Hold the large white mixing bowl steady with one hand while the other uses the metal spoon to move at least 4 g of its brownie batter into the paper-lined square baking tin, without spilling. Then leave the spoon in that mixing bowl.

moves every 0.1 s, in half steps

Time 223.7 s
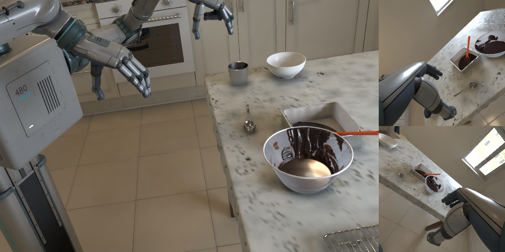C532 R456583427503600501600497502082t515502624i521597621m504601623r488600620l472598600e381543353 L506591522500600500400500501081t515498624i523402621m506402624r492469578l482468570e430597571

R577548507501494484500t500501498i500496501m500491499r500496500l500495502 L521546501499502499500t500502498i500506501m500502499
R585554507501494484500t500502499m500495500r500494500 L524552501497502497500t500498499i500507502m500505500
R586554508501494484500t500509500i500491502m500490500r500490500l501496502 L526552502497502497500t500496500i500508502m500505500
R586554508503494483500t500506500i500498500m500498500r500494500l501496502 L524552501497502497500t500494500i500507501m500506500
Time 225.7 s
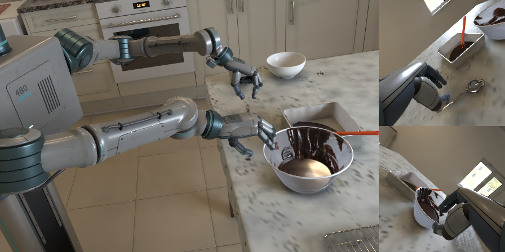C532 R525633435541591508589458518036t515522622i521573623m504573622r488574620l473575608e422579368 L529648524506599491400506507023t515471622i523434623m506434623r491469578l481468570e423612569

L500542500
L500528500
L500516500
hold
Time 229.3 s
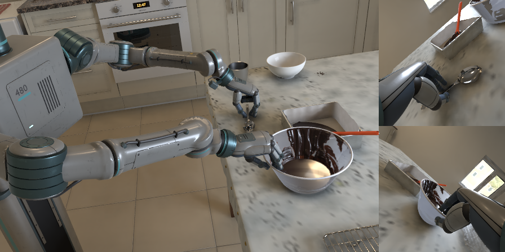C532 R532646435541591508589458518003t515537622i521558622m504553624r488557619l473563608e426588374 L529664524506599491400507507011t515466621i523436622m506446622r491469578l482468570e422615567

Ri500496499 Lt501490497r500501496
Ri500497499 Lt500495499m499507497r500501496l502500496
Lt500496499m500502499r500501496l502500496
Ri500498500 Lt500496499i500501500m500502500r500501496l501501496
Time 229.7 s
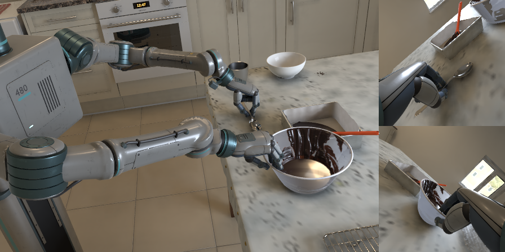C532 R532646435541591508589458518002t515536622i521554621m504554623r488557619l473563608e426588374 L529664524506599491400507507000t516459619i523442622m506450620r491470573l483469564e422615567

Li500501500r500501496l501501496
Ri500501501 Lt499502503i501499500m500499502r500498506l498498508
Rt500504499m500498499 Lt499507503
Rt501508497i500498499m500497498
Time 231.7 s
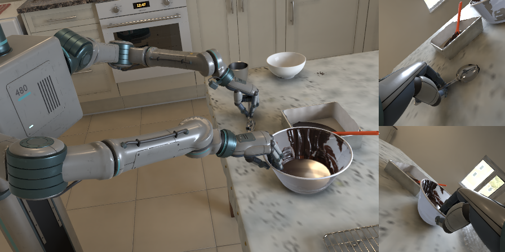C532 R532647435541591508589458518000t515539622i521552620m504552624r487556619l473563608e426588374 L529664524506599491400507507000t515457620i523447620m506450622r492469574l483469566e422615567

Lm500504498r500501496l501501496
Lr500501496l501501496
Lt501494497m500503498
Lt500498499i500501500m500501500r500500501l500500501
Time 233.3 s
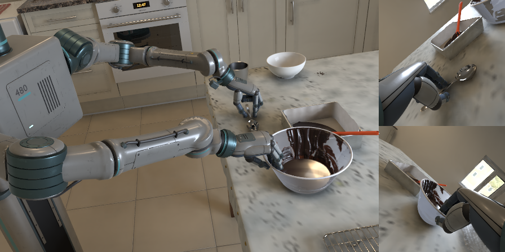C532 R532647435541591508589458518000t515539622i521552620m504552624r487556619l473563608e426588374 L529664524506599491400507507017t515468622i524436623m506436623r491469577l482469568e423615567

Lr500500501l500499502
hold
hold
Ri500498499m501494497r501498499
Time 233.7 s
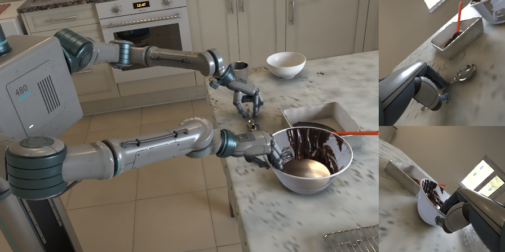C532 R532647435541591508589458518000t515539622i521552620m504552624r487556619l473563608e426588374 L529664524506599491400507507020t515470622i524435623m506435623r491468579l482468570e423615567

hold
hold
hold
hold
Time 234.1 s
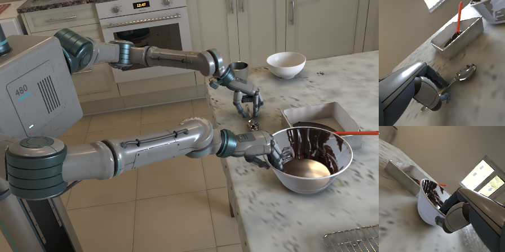C532 R532647435541591508589458518000t515539622i521552620m505552623r488556619l473563608e426588374 L529664524506599491400507507020t515470622i524435623m506435623r491468579l482468570e423615567

L501500501500488497500i500501500m500501500
L501500504499480496500
L503500503500486497500
L501500501t500499500
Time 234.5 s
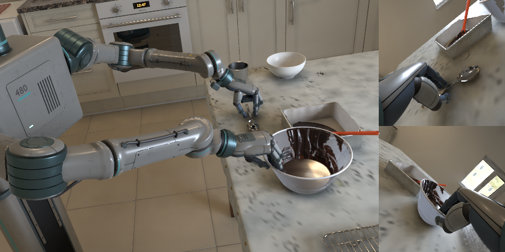C532 R532646435541591508589458518000t515539622i521552620m505552623r488556619l473563608e426588374 L530664524509599491400509498020t515470622i523436623m506435623r491468579l482468570e422616567

hold
hold
Lt500495500i500506499m500506500
hold
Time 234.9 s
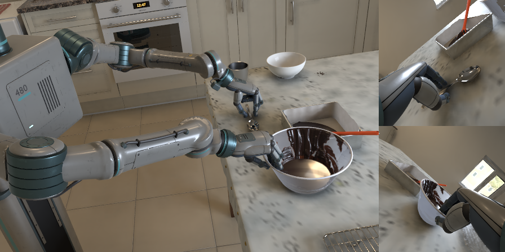C532 R532647435541591508589458518000t515539622i521552620m505552623r488556619l473563608e426588374 L530664525509599492400509498017t515468622i524437623m506437623r491468579l482468570e422616567

Lt500495500i500506499m500506500
Lt499496500i500504499m500506500
Lt499496500i500504499m500506500
Lt499500500i500504499m500504500
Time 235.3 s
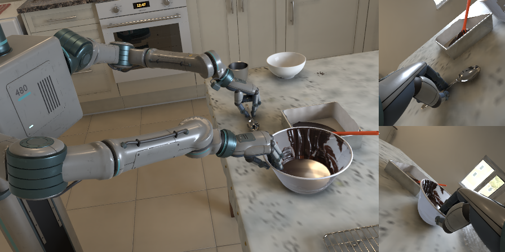C532 R532647435541591508589458518000t515539622i521552620m505552623r488556619l473563608e426588374 L530664524509599491400509498006t515464623i524444622m506444624r491468579l482468570e422616567

Lt500498499i500499500m500502499
Lt501493497i499500500m500504498r500501498
Lt501487495i499502499m500505497r500501496l501501497
Lt501486495i499505499m500507497l501501496
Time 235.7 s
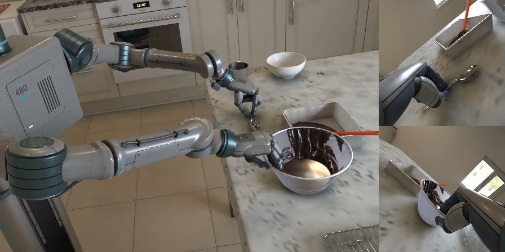C532 R532647435541591508589458518000t515539622i521553620m505552623r488556619l473563608e426588374 L530664524509599492400509498003t515462621i523443622m506445623r491469578l482468569e422616567

Lt501489496i499506498r500501496l502501496
Li499505498r500501496l502500496
Lt501494498i500503499m499504498r500501496l502500496
Lr500501496l501501496
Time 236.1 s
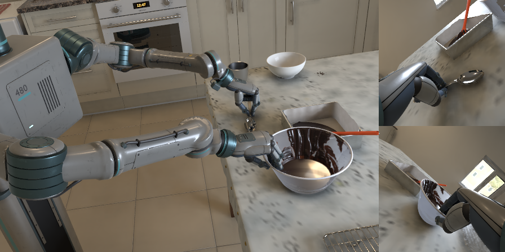C532 R532647435541591508589458518000t515539622i521553620m505552623r488556619l473563608e426588374 L530664524509599491400509498000t516456620i523446621m506449622r492470573l484469563e422616567

Lt499501502i501494502m500500501r500499505l498498507
L500498500i500498501
L500496500t499500502i500502500
L500492500
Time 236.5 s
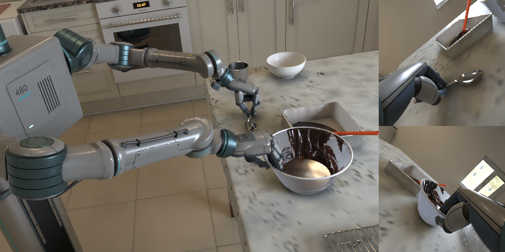C532 R532647435541591508589458518000t515539622i521553620m505552623r488556619l473563608e426588374 L530664525509599491400509498000t515457622i524444622m506448623r492469578l482468570e422616567

L500484500i500504499e499504499
L500476500t500497499i500501500m500503499r500500499
Rr499500500 L500468500t501493496i499502499m500505497r500500497l501501498
L500458500t501488494i499504498m499507496r500501496l501501496
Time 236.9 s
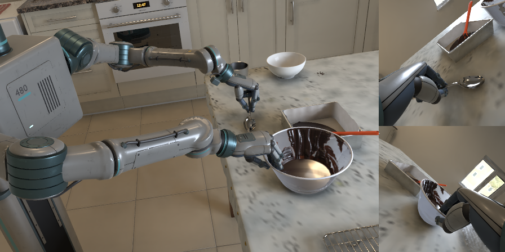C532 R532647435541591508589458518000t515539622i521553620m505552623r488556619l473563608e426588374 L530659525509599491400509498000t516456622i524446621m507448623r492469578l482467570e422615567

L500450497t501489495i499504499r500501496l502501496
L501444496499502499500i499504499r500501496l502500496e506490503
L505438489499506496500r500501496l502500496e507486504
L510438481497510492500r500501496l501501496e511470508
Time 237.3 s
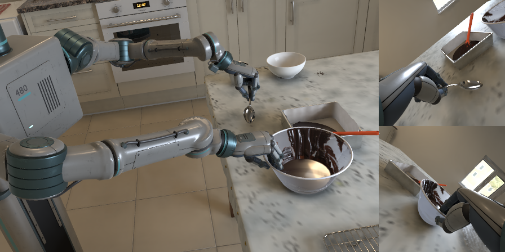C532 R532647435541591508589458518000t515539622i521553620m505552623r487556619l473563608e426588374 L530647523510599491401510500000t516455621i524446621m506449622r492470573l483468564e424613568

L515440470496514487500r500501496l500501496
L519442460494518486500r500501496l500501496
L523446450494522483500r500501496
Rr501498499 L527454443493524482500r500501496l501500497e524462504
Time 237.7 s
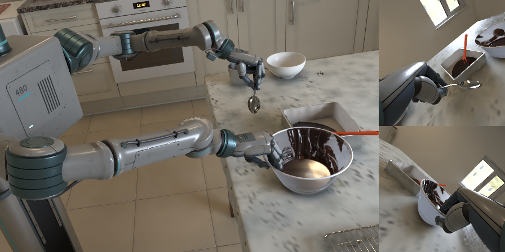C532 R532647435541591508589458518000t515539622i521553620m505552623r487556619l473563608e426588374 L535634515519597485403521512000t516455621i524446621m506449622r492471569l483470559e427607569

L531460436490526479500r500500496e528452502
L534466430490526479500e537448497
Rr500499500 L536468429491528478500r500500497e538434495
L536470426491528478500
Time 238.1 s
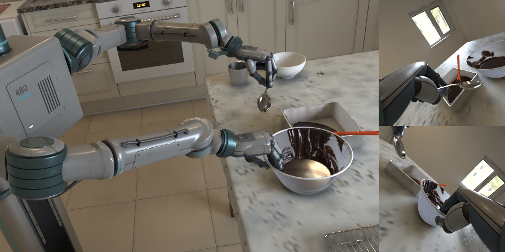C532 R532647435541591508589458518000t515539622i521553620m505552623r488556619l473563608e426588374 L542626500530592475412537529000t516455621i524446621m506449622r492472566l484469557e435594569

L536472426491526478500
L536474426491526478500
L536484426490526479500
L536496426491524480500e564402428
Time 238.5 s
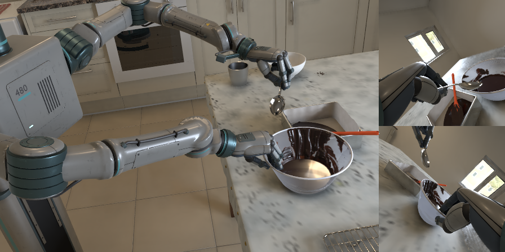C532 R532647435541591508589458518000t515539622i521553620m505552623r488556619l473563608e426588374 L551621483538585462426552542000t516455621i524446621m506449622r492472565l484469557e447574562

L536506432494520483500e564422417
L537510436493518485500e559458418
L536518432493520485500
L534520433494518486500
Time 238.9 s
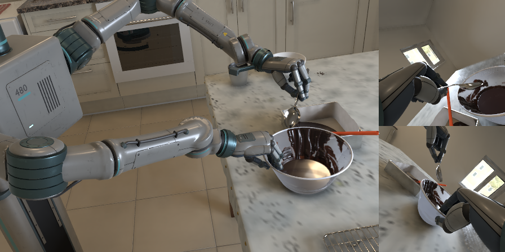C532 R532647435541591508589458518000t515539622i521553620m505552623r488556619l473563608e426588374 L559623468541578453440562550000t516455621i523446621m506449622r492472565l484469557e461563544

L531520436496516487500
L527516443494514489500
R500500500 L519510460496510490500
L512506476497506494500
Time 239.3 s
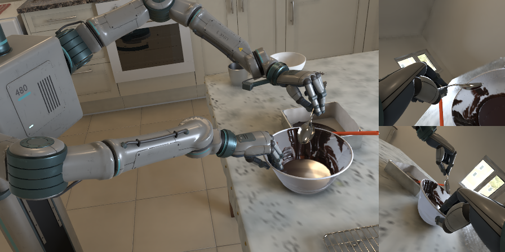C532 R532647435541591508589458518000t515539622i521553620m505552623r488556619l473563608e426588374 L565627456542573446451568554000t516455621i523446621m506449622r492472565l484469557e469567531

L505502489
hold
hold
hold
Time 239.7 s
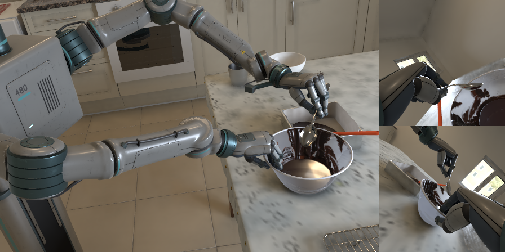C532 R532647435541591508589458518000t515539622i521553620m505552623r488556619l473563608e426588374 L566627454542572445452569554000t516455621i523446621m506449622r492472565l484469557e470568529

L500512503506496497500
L500528503514490494500
L500544506522486491500
L499552504528484491500
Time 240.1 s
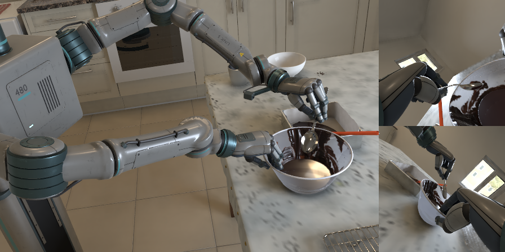C532 R532647435541591508589458518000t515539622i521553620m505552623r488556619l473563608e426588374 L566633455548575455451566557000t516455621i523446621m506449622r492472565l484469557e470570531

L493548499531484491500
L486544492532486492500
L484536488531486497500
L490530487527484501500
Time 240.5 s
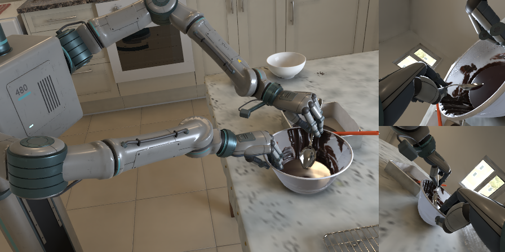C532 R532647436541591508589458518000t515539622i521553620m505552623r488556619l473563608e426588374 L564643455555581478447554566000t516455621i523446621m506449622r492472565l484469557e471566525

L497528486518484504500
L501528482507486507500
L505522480493494507500
L507518481483502506500
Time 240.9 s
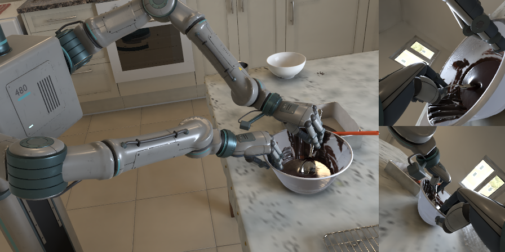C532 R532647435541591508589458518000t515539622i521553620m505552623r488556619l473563608e426588374 L564649451553584488439547564000t516455621i523446621m506449622r492472565l484469557e473563513

L505516486479506507500
L503512486479506507500
L498510484480502509500
L491512483483498512500
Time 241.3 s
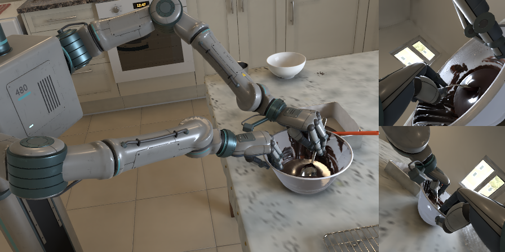C532 R532647435541591508589458518000t515539622i521553620m505552623r488556619l473563608e426588374 L564652447547584473438553558000t516455621i523446621m506449622r492472565l484469557e474573519

L488510486486496512500
L488506489487498510500
L493500493486500509500
L494494494482500510500
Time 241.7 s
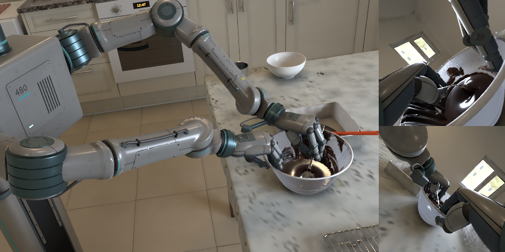C532 R532647435541591508589458518000t515539622i521553620m505552623r488556619l473563608e426588374 L562653445541584465433554551000t516455621i523447621m506449622r492472565l484469557e474576521

L494488497475502512500i499504499
L494482497468504510500e490554551
Re500502500 L497480500465504508500e489552543
L499478501463504506500
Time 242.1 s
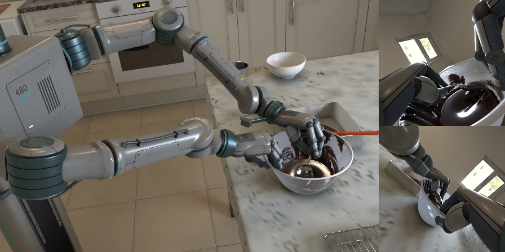C532 R532647436541591508589458518000t515539622i521553620m505552623r488556619l473563608e426588374 L560650443535577447430559540000t516455621i523447621m506450622r492472565l484469557e472585529

L500476503460504503500
L500476508462506502500
L505472524463504503500
L509470537465502505500
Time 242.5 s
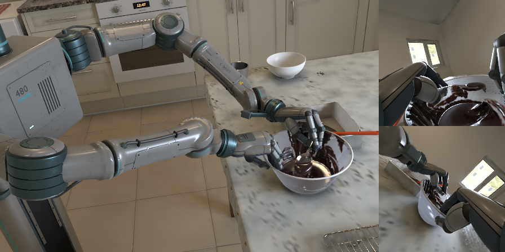C532 R532647435541591508589458518000t515539622i521553620m505552623r488556619l473563608e426588374 L561644444531562428430566527000t516455621i523447621m506450622r492472565l484469557e471588531

L509476534472502503500
L508482527480502503500
L505490515490500502500
hold
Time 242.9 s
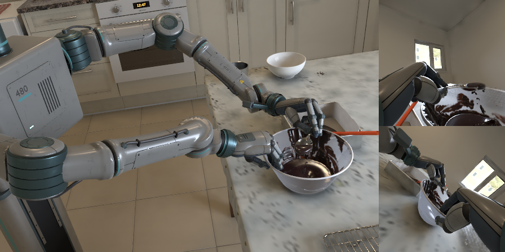C532 R532647435541591508589458518000t515539622i521553620m505552623r488556619l473563608e426588374 L562639451530549418428568515000t516455621i523447621m506450622r492472565l484469557e471589533

hold
hold
hold
hold
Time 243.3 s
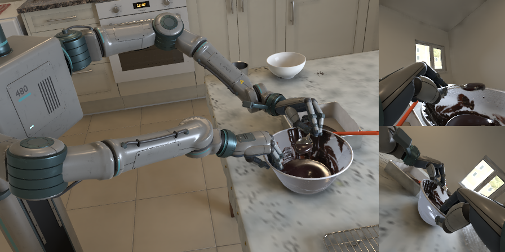C532 R532647435541591508589458518000t515539622i521553620m505552623r488556619l473563608e426588374 L562639451530548418429568514000t516455621i523447621m506450622r492472565l484469557e471589533

hold
hold
hold
hold
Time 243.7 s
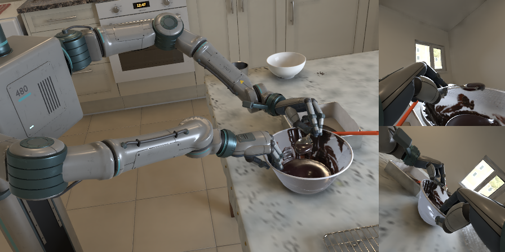C532 R532647435541591508589458518000t515539622i521553620m505552623r488556619l473563608e426588374 L562639451530548418429568514000t516455621i523447621m506450622r492472565l484469557e471589533

hold
hold
hold
hold
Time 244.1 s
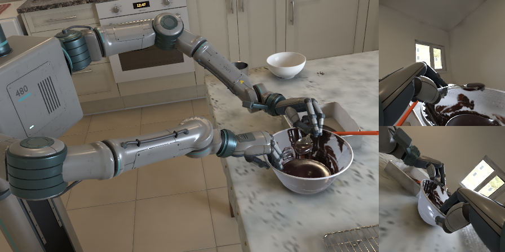C532 R532647435541591508589458518000t515539622i521553620m505552623r488556619l473563608e426588374 L562639451530548418429568514000t516455621i523447621m506450622r492472565l484469557e471589533

hold
hold
hold
L503498508
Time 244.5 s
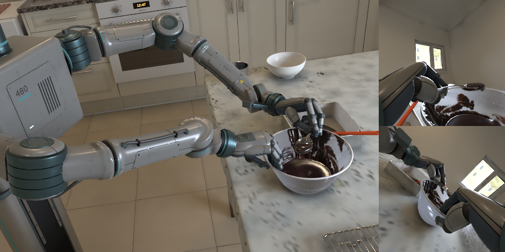C532 R532647435541591508589458518000t515539622i521553620m505552623r488556619l473563608e426588374 L562639451530548418429568514000t516455621i523447621m506450622r492472565l484469557e471589533

L509496520
L516492535
L521488545
L522490555501500501500
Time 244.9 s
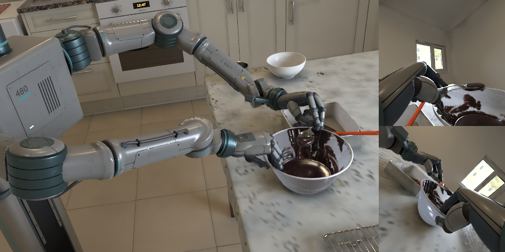C532 R532647435541591508589458518000t515539622i521553620m505552623r488556619l473563608e426588374 L565637458530548418429569514000t515455621i523447621m506450622r492472565l484469557e470588534

L522492563504500501500
L522492572506500503500e495496514
L524496576509500503500e492496514
L523498577513500504500
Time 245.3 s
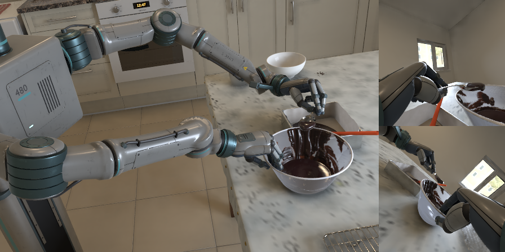C532 R532647435541591508589458518000t515539622i521553620m505552623r488556619l473563608e426588374 L570636473529552420428567517000t515455621i523447621m506450622r492472565l484469557e469586536

L520498569517500505500
L518496559523500508500
L516496552530500512500
L515496545531500514500
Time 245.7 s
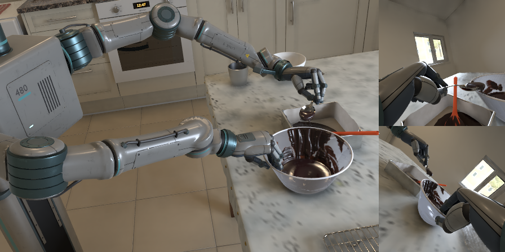C532 R532647436541591508589458518000t515539622i521553620m505552623r488556619l473563608e426588374 L573636486526564428424560526000t515455621i523447621m506450622r492472565l484469557e469581536

L513496541534500514500
L509496528536496515500
Rt501511496r500498499 L506492517534494514500e504444467
L503490511533492512500e503440456
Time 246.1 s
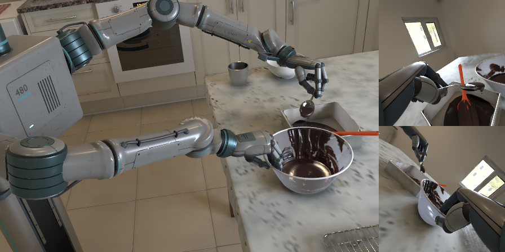C532 R532647436541591508589458518000t515539622i521553620m505552623r488556619l473563608e426588374 L575636495517585450417540539000t515455621i523447621m506450622r492472565l484469557e470572531

L502492507534490514500e503444450
L502492507534490514500e503450436
L500492506534492514500
L501494504534492514500
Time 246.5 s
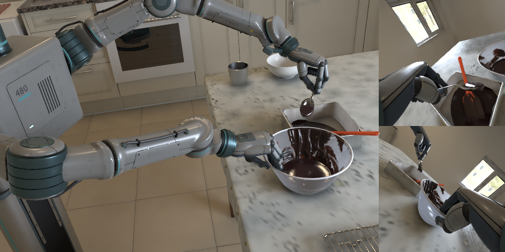C532 R532647436541591508589458518000t515539622i521553620m505552623r487556619l473563608e426588374 L575635498511596473411521541000t515455621i523447621m506450622r492472565l484469557e471561518

L501494501534488511500e501476421
L499492496533486509500
L497490492533484509500
L494492489531480508500m500505498e491498405
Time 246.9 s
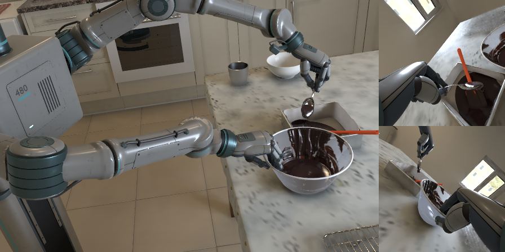C532 R532647435541591508589458518000t515539622i521553620m505552623r487556619l473563608e426588374 L575633498504600498406504534000t516455621i523447621m506450622r492472565l484469556e471557501

L494492486530478507500e488508403
L494490483530480507500e487524407
L495490485531480508500e487544413
L494492486530480507500e490554424
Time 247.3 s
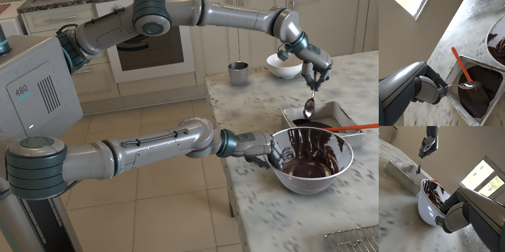C532 R532647435541591508589458518000t515539622i521553620m505552623r487556619l473563608e426588374 L574630497497598521402493519000t516455621i523447621m506450622r492472565l484469557e469562481

L494494486530480507500e493558444
L496492487530480507500e498558465
L497494489527482504500e502552480
L497496492520488502500e504538490
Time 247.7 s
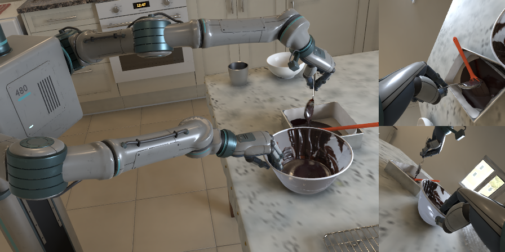C532 R532647435541591508589458518000t515539622i521553620m505552623r487556619l473563608e426588374 L572628494488591539401487502000t516455621i523447621m506450622r492472565l484469557e468574472

L497498497511494503500e500522497
hold
Lt500494497i499502499m500504498
Lt500497499i500501500m500502499r499499499l500500502
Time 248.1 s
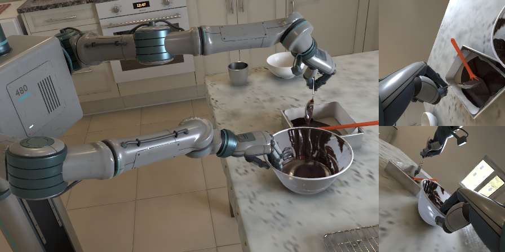C532 R532647435541591508589458518000t515539622i521553620m505552623r487556619l473563608e426588374 L572628494486589544401485499000t516455621i523447621m506450622r492472565l484469556e469577472

Lr499499500l500500504
Lr499499501
Lr500499501l500500504
hold
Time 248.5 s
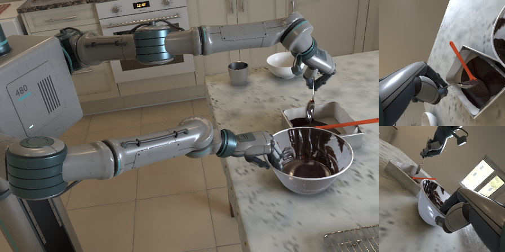C532 R532647435541591508589458518000t515539622i521553620m505552623r487556619l473563608e426588374 L572628494486589544401485499000t516456621i524446621m506450622r492471567l483469559e469576472

Lt500495498m500503499
hold
hold
Lt500494498
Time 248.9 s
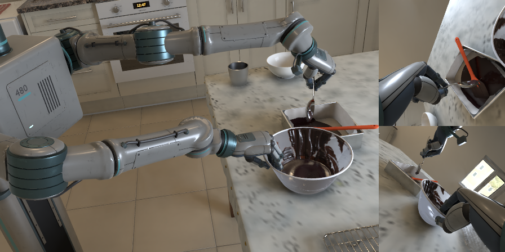C532 R532647435541591508589458518000t515539622i521553620m505552623r487556619l473563608e426588374 L572628494486589544401485499000t516456621i524446621m506450623r492471568l483469560e469576472

L501498499497500500500i499502499r500500498l501500500
L500492497494504500500m499504498r500500497
L500484497487510499500i499503499
L500476497479516499500t500494497l501499500
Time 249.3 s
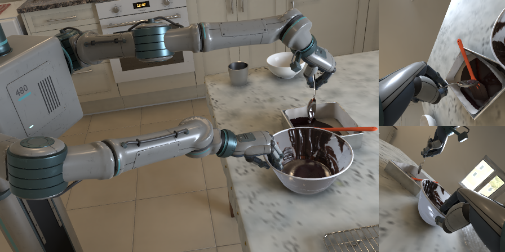C532 R532647435541591508589458518000t515539622i521553620m505552623r487556619l473563608e426588374 L572626493488591540401486503000t516455621i524445621m506450623r492471567l483470559e468574472

L497474492474518498500r499500497l501499500
L493480479472518495500
L490486465472516492500
L484492454472516489500t500493497i499504499m500504498r500500497l501500500e476460482
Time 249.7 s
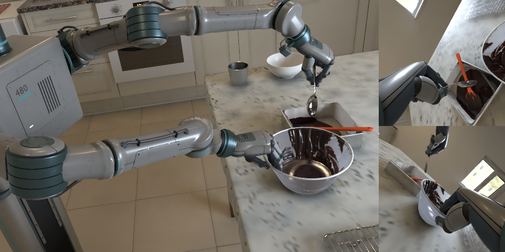C532 R532647436541591508589458518000t515539622i521553620m505552623r487556619l473563608e426588374 L571622489496598522402492518000t516455621i524446621m506450623r492471566l483469558e465564472

L478500445473514488500l500500499e471460478
L472506440474512489500
L466510434479512490500t500492497
L459514430480510492500l501500500e467452493
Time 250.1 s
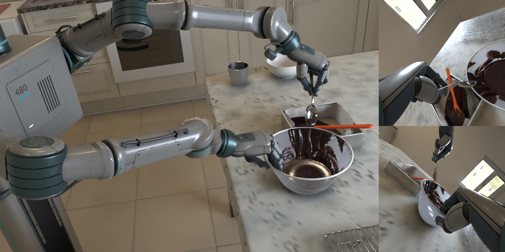C532 R532647436541591508589458518000t515539622i521553620m505552623r487556619l473563608e426588374 L566623475507600503404506528000t516455621i523446621m506450623r492471564l483469557e459555467

L456520427483510495500m500505498e472442515
L455522426486510495500t500491497i499504499e479446524
L462532436490508493500t500491496
L471550452497506494500
